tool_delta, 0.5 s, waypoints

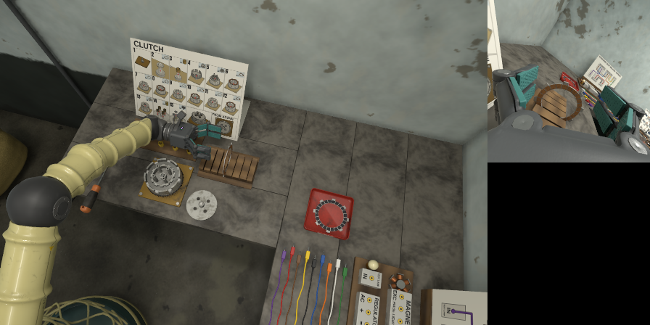R -101 943 490, 97 0 -26, -24 -38 -89, 104. Base. Camera 1071, 0 91 40, 100 0 0

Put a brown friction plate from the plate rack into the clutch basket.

R493496545500500500500 B500500500
